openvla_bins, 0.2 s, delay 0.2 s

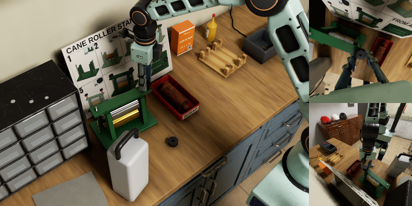R -32 -75 1187, -2 63 77, 33 -73 60, 34. Base. Camera 1876, 1 -63 -77

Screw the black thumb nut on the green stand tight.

128 128 128 128 140 142 0 128 128 128
